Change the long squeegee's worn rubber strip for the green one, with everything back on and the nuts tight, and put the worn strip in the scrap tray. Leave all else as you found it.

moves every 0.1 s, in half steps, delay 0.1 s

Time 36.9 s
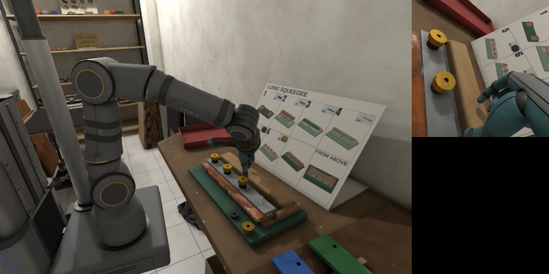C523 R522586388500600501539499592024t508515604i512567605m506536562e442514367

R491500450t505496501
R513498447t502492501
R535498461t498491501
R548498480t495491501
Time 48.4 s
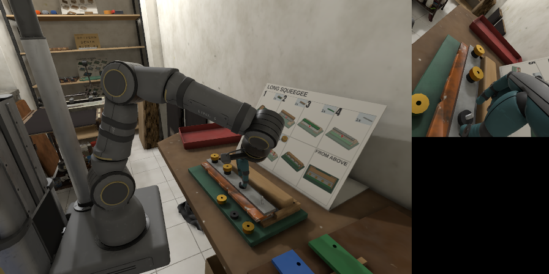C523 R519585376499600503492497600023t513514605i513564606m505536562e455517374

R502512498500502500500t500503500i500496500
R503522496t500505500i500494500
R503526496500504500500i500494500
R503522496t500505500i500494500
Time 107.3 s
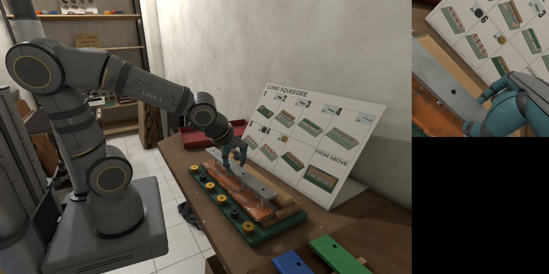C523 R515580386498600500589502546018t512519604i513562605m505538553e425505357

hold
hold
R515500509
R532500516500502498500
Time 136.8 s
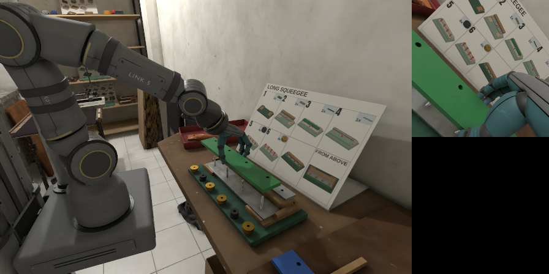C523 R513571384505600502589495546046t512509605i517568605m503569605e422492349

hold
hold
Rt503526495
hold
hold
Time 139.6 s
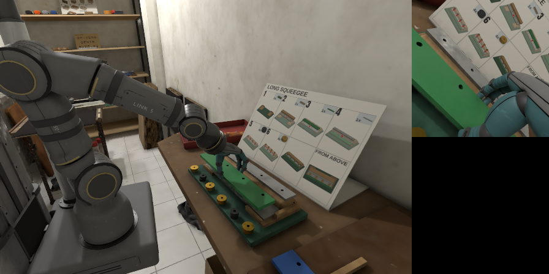C523 R512585385504600503588495547046t512510604i517568605m503569605e422506349

R500508500e500508500
R500522500e500522500
R502538500e500538500
R502544500e500548500
R502540498e500544500
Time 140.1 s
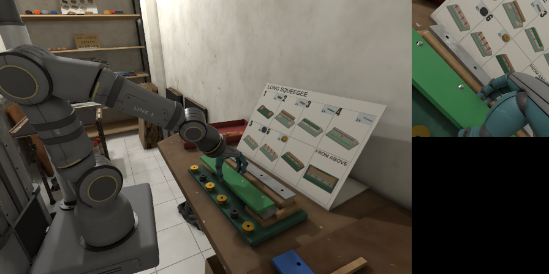C523 R512587385504600503588495547046t512510604i517568605m503569605e422509349

Re500528500
hold
hold
hold
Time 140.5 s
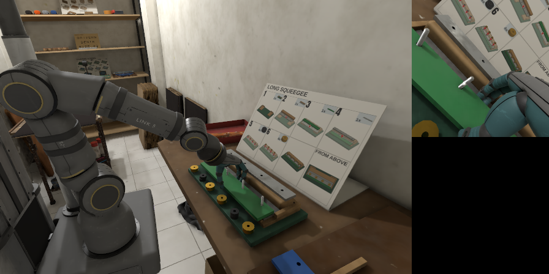C523 R512593385504600503588495547046t512510604i517568605m503569605e422514349

R500502500t500520497i500488499m500493499
R500504498t500507500i500496500m500497500
Rt500499500i500501500m500501500
Rt500499500i500501500m500501500
Rt500498500i500502500m500502500
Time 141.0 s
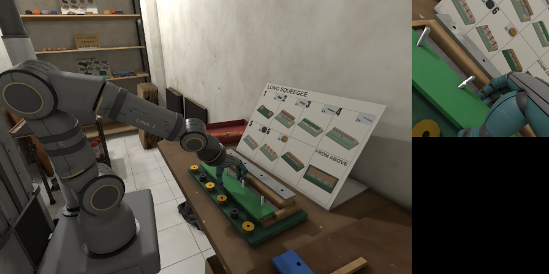C523 R512593385504600503588495547048t512509604i518569606m503569606e422514349

R502498500t500498500i500502500m500502500
R500484502t500494500i500505500m500505500
R501464504t500497500i500504500m500505500
R514440511499500504500i500501500m500502500
R537426519497500508500t500501500
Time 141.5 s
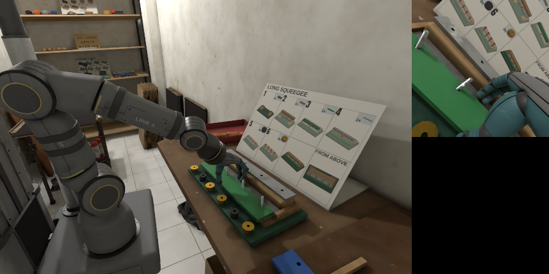C523 R512592385504600503588495547056t512504605i518573606m503573606e421514349

R575434535494500513500
R601454550491500517500
R597484549493500515500
R573506537494502511500
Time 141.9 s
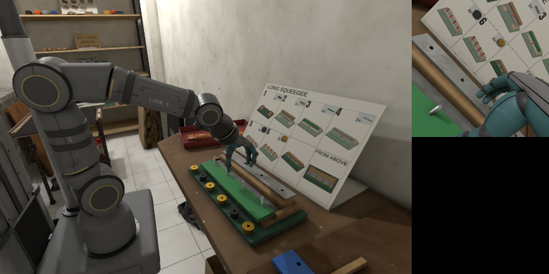C523 R521580390498600500588502547057t512504604i518573606m503574606e429513356

R541512519
hold
hold
hold
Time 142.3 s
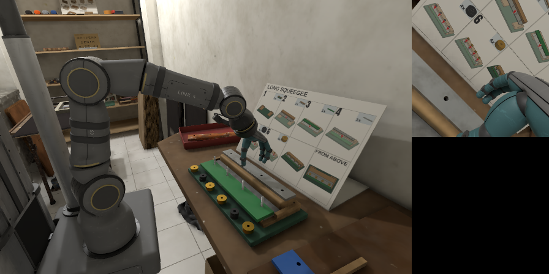C523 R530581395493600497588508546057t512504605i518573606m503574606e439514365

hold
R500518498t500505500i500496500m500495500
R498534498
R498542498m500495500
R500536498t500501500i500500499m500499500
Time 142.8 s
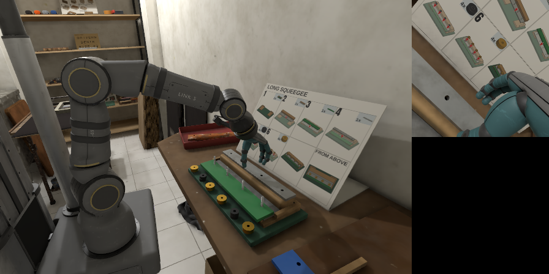C523 R530584395493600497589507546051t513507605i518571606m503571606e440514366

R502524498t500507500i500496500m500497500
Rt500502500i500498500m500498500
Rt500507499i500495500m500497499
Rt500499500i500499500m501500500
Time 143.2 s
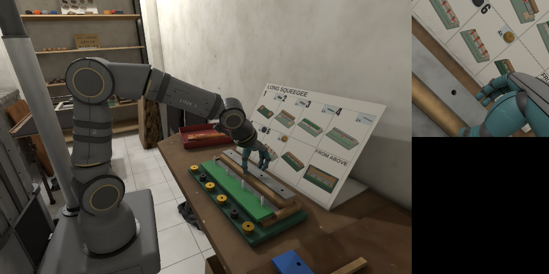C523 R531588394493600497589507546043t513512605i518568605m503568606e441514367

R500500500i500501500
Ri500502500m500501500
Rt500498500i500501500
Rt500505500i500495500m500495500
Rt500505500i500495500m500495500
Ri500495500m500495500
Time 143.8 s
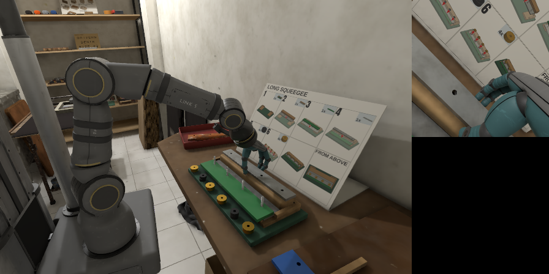C523 R530589394493600497589507546043t512512604i518567605m503567605e441514367

Rt500505500i500495500m500495500
Ri500495500m500495500
Rt500505500i501500500m500497500
Rt500504499i500498499m500499499
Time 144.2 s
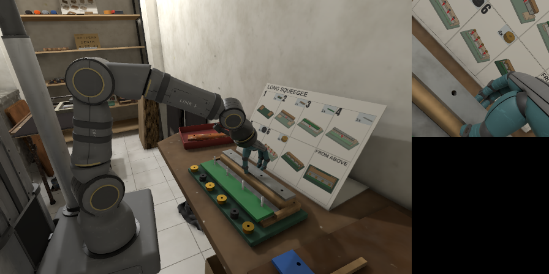C523 R530588395493600497589507546034t512515605i518561606m503561606e441514367

Rt501510498i500495499m500498499
Rt501515497i499490498m500496498
Rt501516497m500495499
Ri499490498m500494499
Rt501516497i500490498
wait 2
R502480498
R500458498
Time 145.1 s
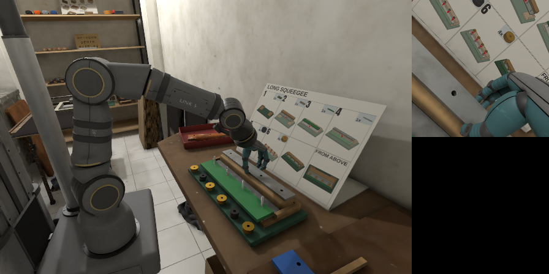C523 R530588394493600497589507546031t512516604i518560605m503560605e441514367

R491438492
R476432486500498498500
R454450474
R436472462503500496500
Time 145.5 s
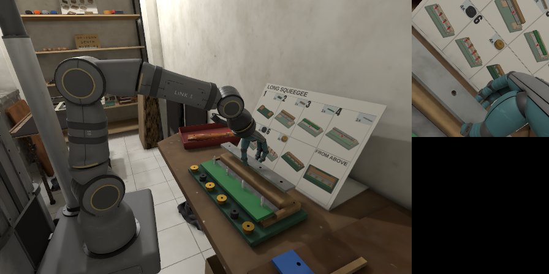C523 R529581394493600497589507546031t512516605i518560605m503561606e438513364

R432490462
R439498467502500498500
R459500479
hold
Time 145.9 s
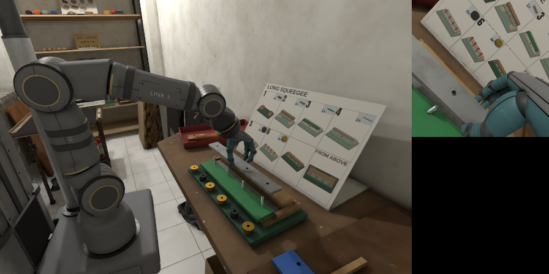C523 R518577387496600499589504546031t512516605i518560605m503561606e426513354

hold
R500500500500500500500
hold
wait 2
R502502498
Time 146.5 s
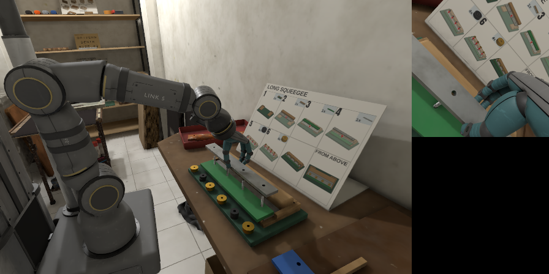C523 R516578387496600499588504546031t512516605i518560605m503561606e424513352

R502516498e500518498
R500532498e500536498
R500542500e498548498
R500536500e498542500
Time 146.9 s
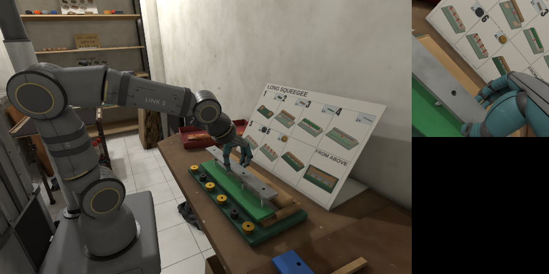C523 R516581387496600499588504546031t512516605i518560605m503561606e424516352

hold
hold
hold
hold
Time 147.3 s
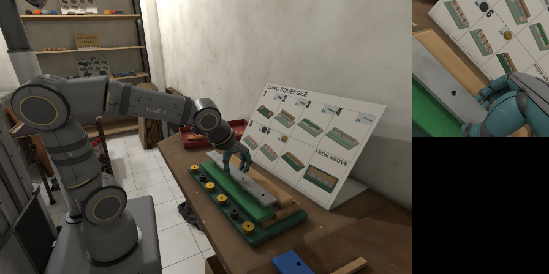C523 R516585387496600499588504546031t512516605i518560605m503561606e424521352

R502502500
R502510500e500512500
R502522500e500524500
R500532498e500536500
R500528498e500532500
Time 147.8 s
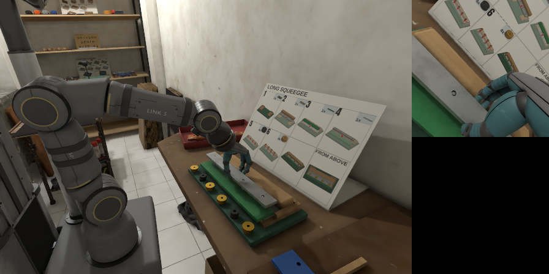C523 R516587387496600499588504546031t512516605i518560605m503561606e424522352

hold
hold
hold
hold
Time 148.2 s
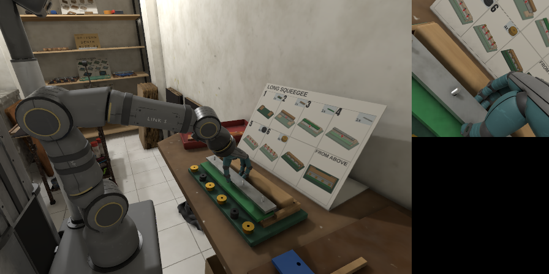C523 R516590387496600499589504546031t512516605i518560605m503561606e423526352

R502506500t501509499i499494499m500497499
Rt500502500i500499500m500499500
Rt500499500i500501500m500501500
Rt500499500i500502500m500502500
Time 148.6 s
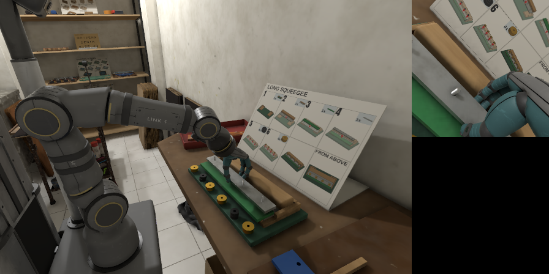C523 R516590387497600499589503546032t513516605i518560605m503560605e423526352

Rt500499500i500503500m500503500
Rt500497500i500503500m500505501
Rt500497500i500504500m500507501
Rm500508501
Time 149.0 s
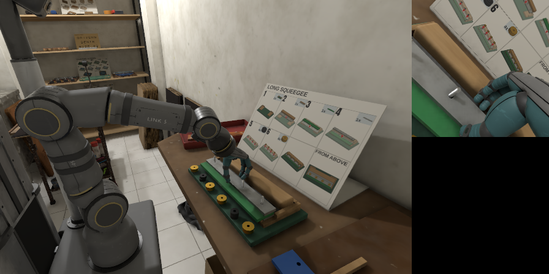C523 R516590387496600499589504546036t512514605i518563605m503560605e423526352

R502494500m500509501
R502480500m500509501
R502464500m500509501
R502454498
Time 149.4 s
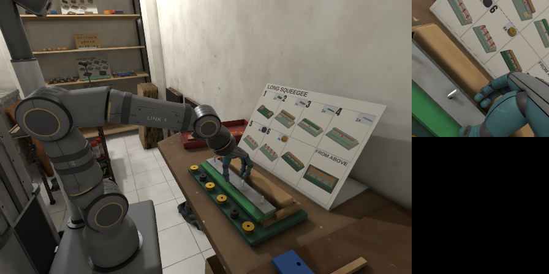C523 R516588387496600499589504546042t512512605i518566605m503568606e423526352

R500464498m500499500
R500478498m500496499
hold
Rt500501500
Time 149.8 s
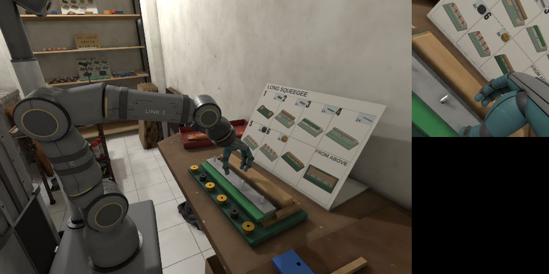C523 R516583386496600499588504546042t512512605i518566605m503568606e422526352

Rm500499500
Rm500499500
Rt500499500i500502500m500499500
Rt500495501i499507501m500492497
Rt500486501i497515501m501476482
Rt500481499i495520499m501471466
Rt500482497i496516497m501480466
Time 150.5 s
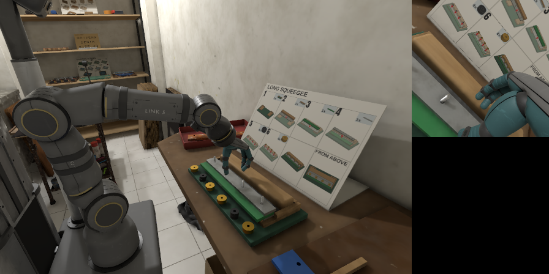C523 R516582386496600499588504546045t512507606i517573607m504557601e422526352

Rm500492477
Rm501498490
Rm501499494
hold
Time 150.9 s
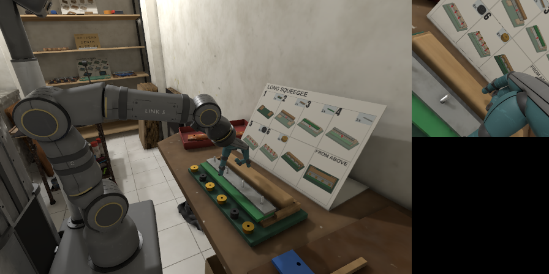C523 R516582386496600499588504546060t512490603i513589604m505537567e422526352

R500500500500498500500t501507502i500493502m500500497
R491502503500486500500t501513502i500487502
R477502504502468500500t500517501i500483501
R456504507502442498500i500487500
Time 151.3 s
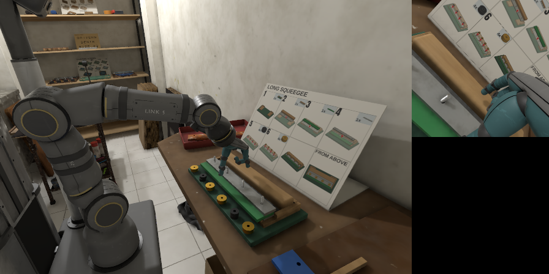C523 R515583387496600499588504548052t513495604i513583605m505536563e422526351

R440508508504418499500t500510500i500489500
R428510516505400497500t500507500
R427512524506390499500t500508500i500495500e516512452
R431516533506386499500t500504500i500495500
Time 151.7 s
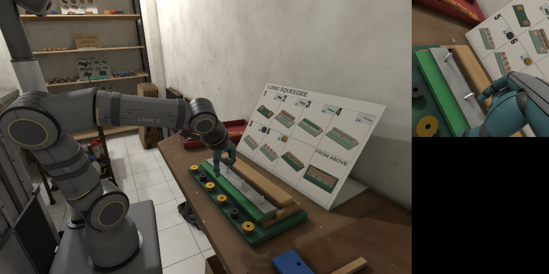C523 R508583387497600499568503573032t513508605i513569605m505536563e421528345

R438522540506384499500t500503500
R448524544506386499500t500499500i500499500
R456524543506392499500t500504499i500495499m500500499
R469528535506416501500t500501500i500499500m500501500
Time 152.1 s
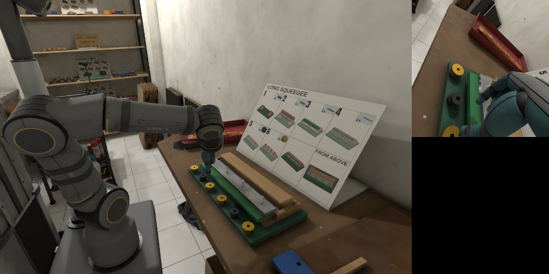C523 R496587392499600500502500600024t513513605i513563605m505536562e427529342

R481532525504444501500t500503500i500497500
R492526513502470500500t500508499i500493499m500500499
R497516506t500501500i500501500m500500501
hold
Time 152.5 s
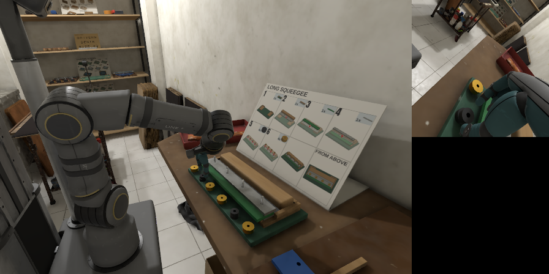C523 R492592397498600502463497593019t513516604i513560605m505537562e434527350

Rm500500501
hold
hold
R500506500t500505500i500496500
R502514500
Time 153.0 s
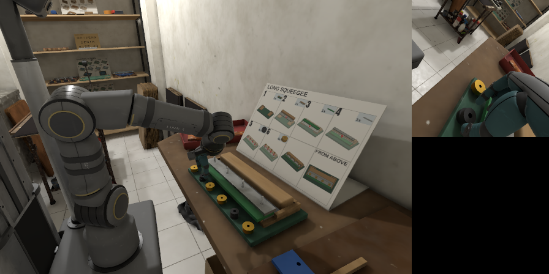C523 R491593397498600502461497592021t513516604i513562605m505537563e434527350

R502518500t500505500i500495500
R502516500t500504500i500495500
Rt500504500i500495500
Ri500495500
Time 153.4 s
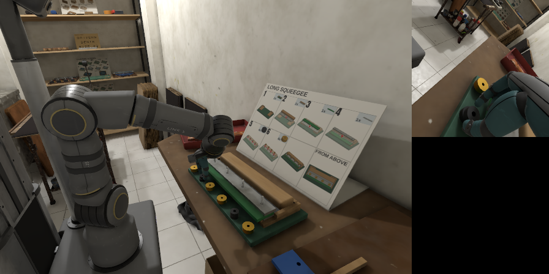C523 R491595397498600502461497592013t513521604i513558605m505537563e435526352

Rt500504500i500495500
Rt500499500i500498500
Rt500503499i500496499m500500499
Rt501508498i501492497m500500497
Rt501510497i501492497
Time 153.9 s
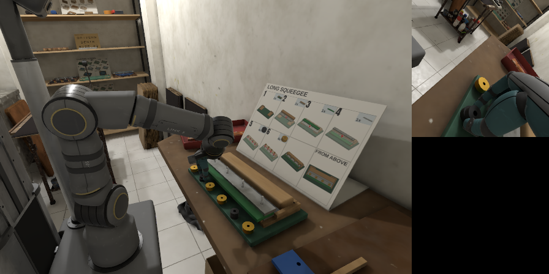C523 R492595397498600502461497592009t513523605i513554606m505537563e435526352

R502498500t501511497i501491497m500500497
R502488500i501492498m500500497
R504474503t500509498
R512460514m500500497
